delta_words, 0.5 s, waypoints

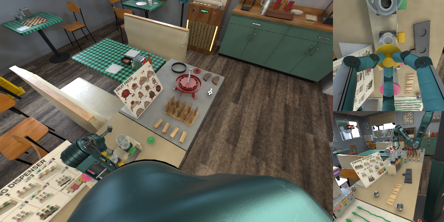R -303 629 185, 1 100 1, 42 0 -91, 16, tips 0 -16 151, 14 8 152, -14 8 151. Base. Head -25 55. Camera 923, 0 82 57, 100 0 0

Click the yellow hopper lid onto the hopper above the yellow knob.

R right 1 down 7 tipaway 0 close 15t500511495i487488491m513491493 B500500500
